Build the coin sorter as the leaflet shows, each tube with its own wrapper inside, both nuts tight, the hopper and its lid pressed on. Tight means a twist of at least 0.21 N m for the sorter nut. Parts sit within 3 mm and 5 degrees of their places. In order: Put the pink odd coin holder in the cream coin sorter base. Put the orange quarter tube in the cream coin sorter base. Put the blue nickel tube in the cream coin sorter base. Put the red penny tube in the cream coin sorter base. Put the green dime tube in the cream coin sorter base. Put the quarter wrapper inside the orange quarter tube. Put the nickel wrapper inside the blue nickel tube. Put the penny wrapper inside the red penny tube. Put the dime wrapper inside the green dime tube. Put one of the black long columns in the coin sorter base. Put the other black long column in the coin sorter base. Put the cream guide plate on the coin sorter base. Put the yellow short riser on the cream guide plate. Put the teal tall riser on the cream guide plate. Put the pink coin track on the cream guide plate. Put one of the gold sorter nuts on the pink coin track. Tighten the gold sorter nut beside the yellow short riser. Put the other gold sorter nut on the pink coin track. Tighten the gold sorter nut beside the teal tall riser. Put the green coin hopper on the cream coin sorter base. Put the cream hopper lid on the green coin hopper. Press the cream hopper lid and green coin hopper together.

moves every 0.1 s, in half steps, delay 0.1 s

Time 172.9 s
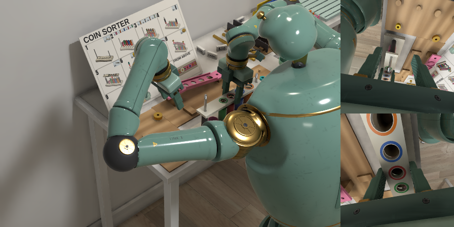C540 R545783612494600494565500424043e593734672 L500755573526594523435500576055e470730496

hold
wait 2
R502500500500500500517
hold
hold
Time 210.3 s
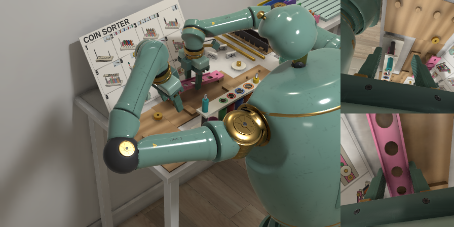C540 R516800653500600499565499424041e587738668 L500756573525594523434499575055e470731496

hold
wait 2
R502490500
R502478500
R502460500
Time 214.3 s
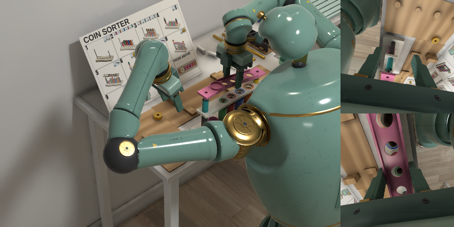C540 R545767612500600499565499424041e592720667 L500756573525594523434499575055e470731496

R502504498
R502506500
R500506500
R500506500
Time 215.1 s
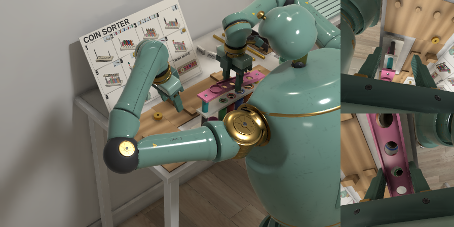C540 R545770612500600499565500424041e591722668 L500756573525594523434499575055e470731496

R500504500
R502504500
R502504500
hold
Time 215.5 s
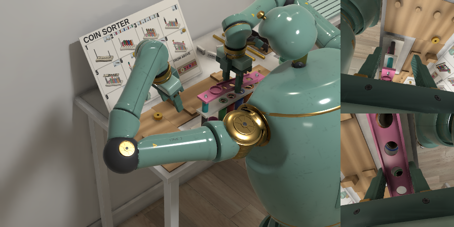C540 R545771612500600499565499424041e591722668 L500756573525594523434499575055e470731496

R500502500
R500502500
R502502498
R502502498
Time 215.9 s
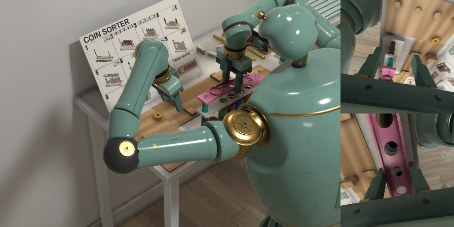C540 R545772612500600499565499424041e591723668 L500756573525594523434499575055e470731496

R502502500
R500504500
R500506500
R502498500
hold
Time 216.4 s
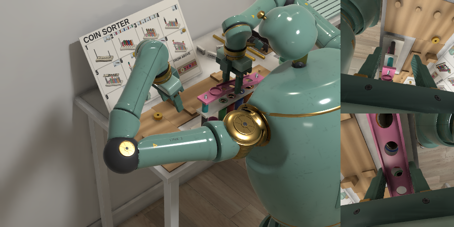C540 R545772612500600499565500424041e591723668 L500756573525594523434499575055e470731496

hold
hold
hold
hold
R500500500500500500517
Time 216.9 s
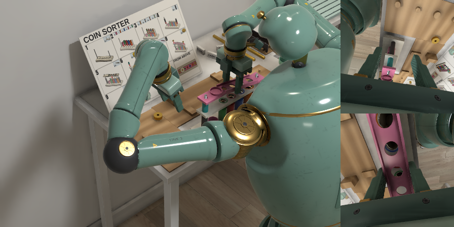C540 R546772612500600499565499424041e591723668 L500756573525594523434499575055e470731496

hold
hold
hold
R502494498
R502482500
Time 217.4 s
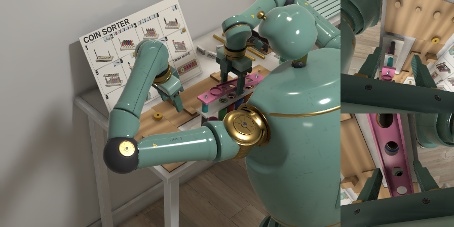C540 R545772612500600499565499424058e591723668 L500756573525594523434499575055e470731496

R506470503
R513458511500498502500
R525460521500496500500
R538476536500494500500
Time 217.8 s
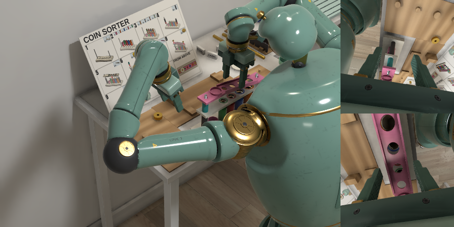C540 R547765614499600499566500425058e593719668 L500756573525594523434499575055e470731496

R550492547500494500500
R556500552500492500500
R558502552500492498500
R558504552502492498500
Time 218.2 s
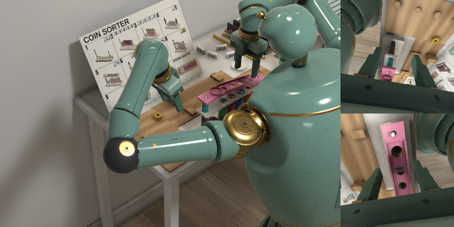C540 R558764624499600499570500429058e607719675 L500756573525594523434499575055e470731496

R558506552502492500500
R558510552500490500500
R556516550500488498487
R552524548502486498500
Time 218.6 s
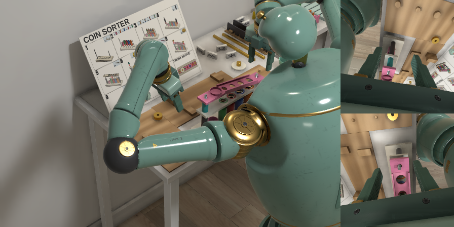C540 R571765635499600499575500434058e625721680 L500756573525594523434499575055e470731496

R548530547502484498500
R548536547500484498500
R543542543500486500500
R534550534502488500500
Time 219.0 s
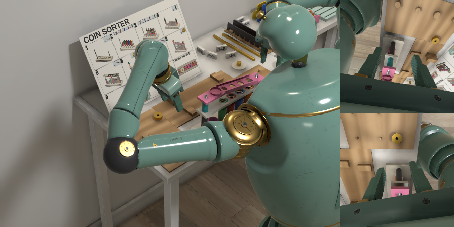C540 R581773646500600498582499443045e642726681 L500756573525594523434499575055e470731496

R522558520502492500500
R511566509
R504570502
R502572498
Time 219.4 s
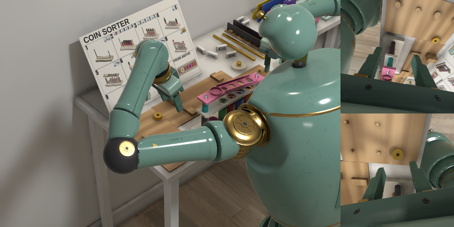C540 R586787650500600499585500447045e651733681 L500756573525594523434499575055e470731496

R502562498
R500542500
R500524500
hold
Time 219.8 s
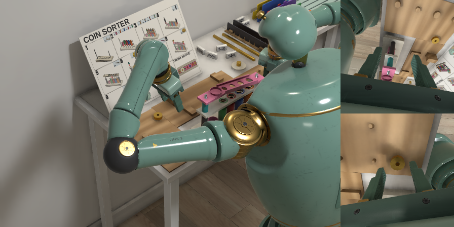C540 R586799650500600499585500447045e651740681 L500756573525594523434499575055e470731496

hold
hold
R502502500
R502506500
R502512500
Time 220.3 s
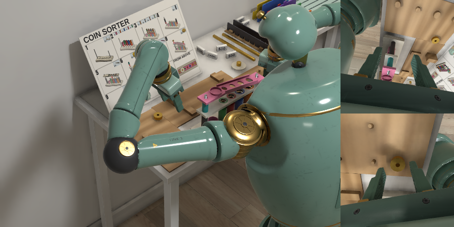C540 R586799650500600499585500447045e651741681 L500756573525594523434499575055e470731496

R502518500500500498500e496500500
R502520500
R500516498
R500512498
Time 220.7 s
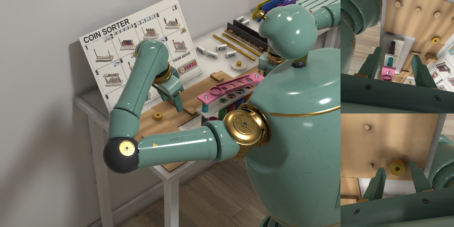C540 R586803650501600499585499447045e651741681 L500756573525594523434499575055e470731496

R500508500
hold
hold
R502500500500500500496
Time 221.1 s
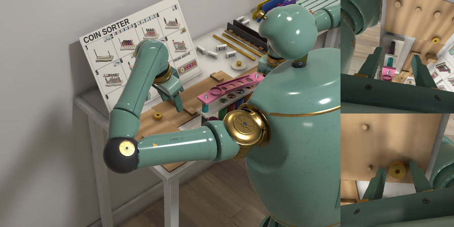C540 R586805650501600499585499447045e650743681 L500756573525594523434499575055e470731496

hold
R500500498500500500496
hold
R500498500500500500496
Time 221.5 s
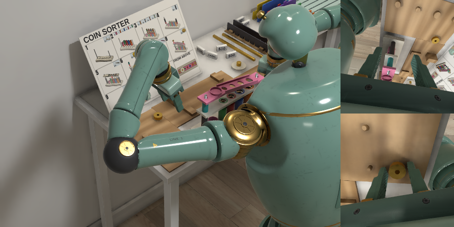C540 R586805650501600499585499447037e650743681 L500756573525594523434499575055e470731496

R502498500
R502500500500500500496
hold
R500500500500500500496
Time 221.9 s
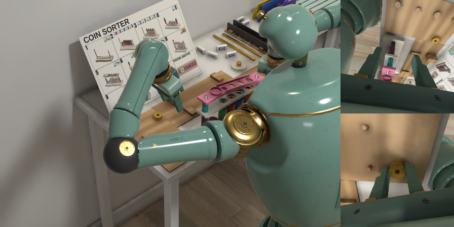C540 R586805650501600499585499447029e651743681 L500756573525594523434499575055e470731496

hold
R500498500500500500496
hold
R500498498500500500505
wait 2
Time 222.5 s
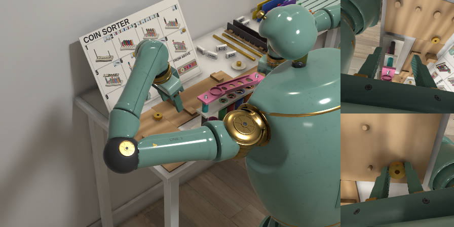C540 R586805650501600499585499447028e650743681 L500756573525594523434499575055e470731496

R502488500
R502474500
R502454500
R500438500
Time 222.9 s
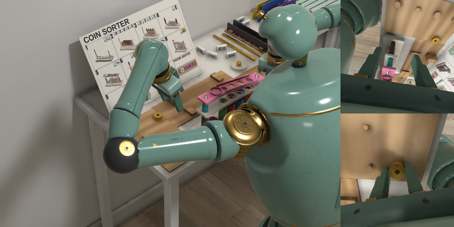C540 R586803650501600499585499447028e651741681 L500756573525594523434499575055e470731496

R500436498500496500500
R498440496500488500500
R495452494500478500500
R495464493500470500500
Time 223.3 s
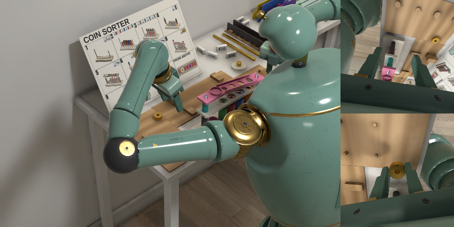C540 R586791650500600499586499449028e651735681 L500756573525594523434499575055e470731496

R495470491500466500500
R493472493500464500500
R493472493500464500500
R493472493500466500500
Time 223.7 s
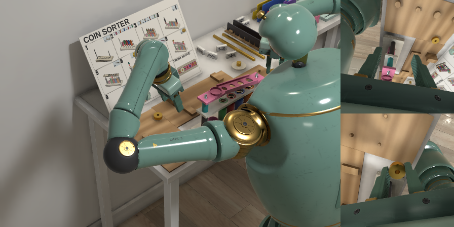C540 R584782648501600499596499474028e649731681 L500756573525594523434499575055e470731496

R493470491500466500500
R493472491500464500500
R493472493500464500500e492474497
R495472493500466500500
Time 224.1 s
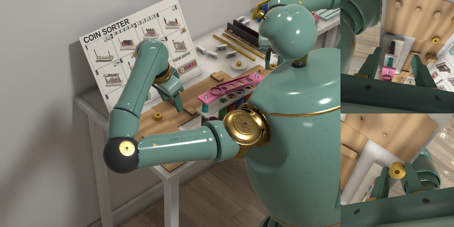C540 R583776646501600500600499500028e646727681 L500756573525594523434499575055e470731496

R493470493500466500500
R493470491500464500500
R495472491500464500500
R495472493500466500500
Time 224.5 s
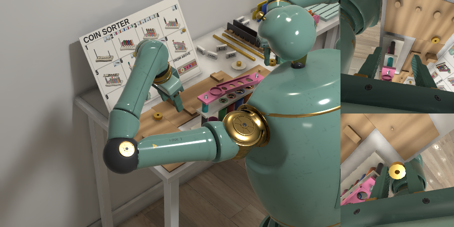C540 R581770645501600500596499527028e644722680 L500756573525594523434499575055e470732496

R493476491500466500500
R491480489500464500500
R488488487500464500500
R486494485500466502500
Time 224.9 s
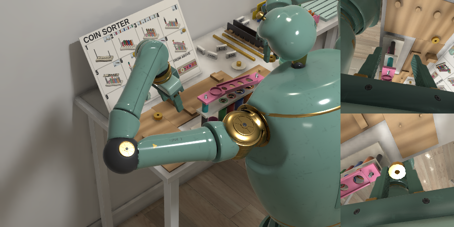C540 R580765643501600500585499552028e641718679 L500756573525594523434499575055e470732496

R484498486500466502500
R484498484500466500500
R486500483500464500500
R486500483500464500500
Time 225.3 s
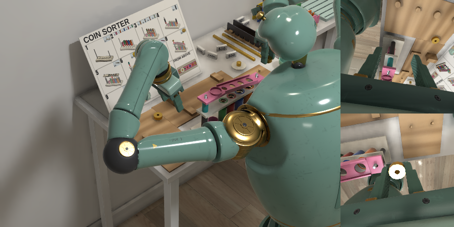C540 R577764640500600501571499570028e636717679 L500756573525594523434499575055e470732496

R486500483498466500500
R486500483498466500500
R484500484500464500500
R484498484500464500500
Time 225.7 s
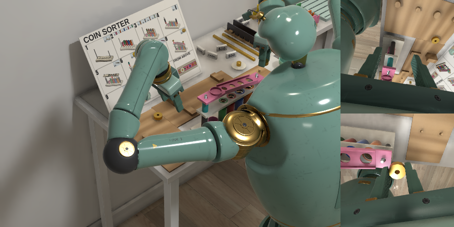C540 R573764637501600500546500589028e631716678 L500756573525594523434499575055e470732496

R486498483500466500500
R486500485500466502500
R486506487500468502500
R488512487500474500500
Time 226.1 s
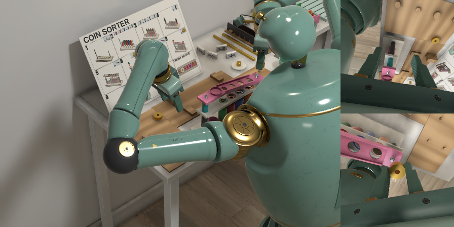C540 R569764633500600501521499598028e626714678 L500756573525594523434499575055e470732496

R493516491500486500500
R498516496500494500500
hold
R502502500
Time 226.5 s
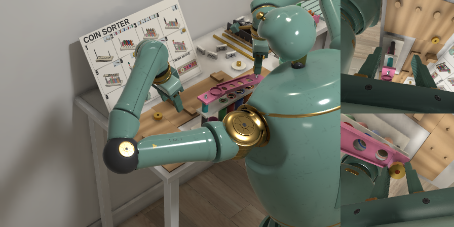C540 R567768632500600501508499600028e623716678 L500756573525594523434499575055e470732496

hold
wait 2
R502500498
R502502498
R500504500
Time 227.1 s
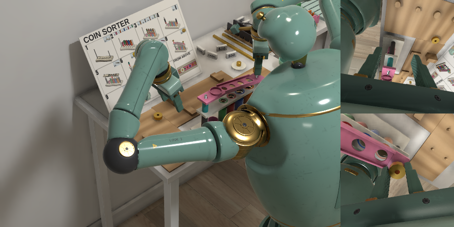C540 R568768632500600501508499600028e623716678 L500756573525594523434499575055e470732496

R500504500e502496500
hold
R502502498
hold
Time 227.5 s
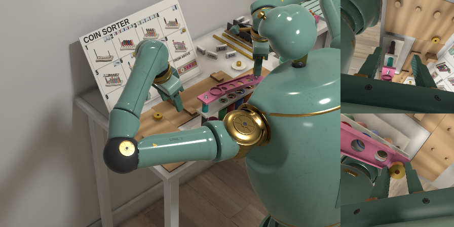C540 R568769632500600501508499600028e623715678 L500756573525594523434499575055e470731496

R500502500
R500502500
R502502500
R500502500
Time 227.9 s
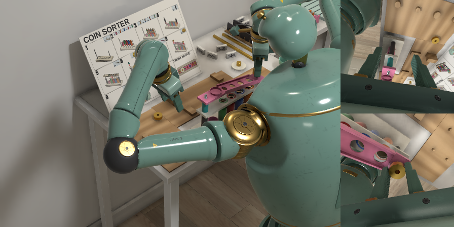C540 R568770632500600501508499600028e623716678 L500756573525594523434499575055e470731496

R500502500
R500502498
R502502498
R502502500
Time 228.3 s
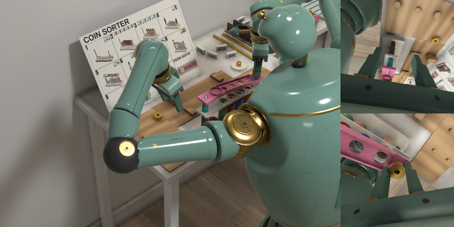C540 R567771632500600501508499600028e623716678 L500756573525594523434499575055e470731496

R500502500
R500502500
R502502500
hold
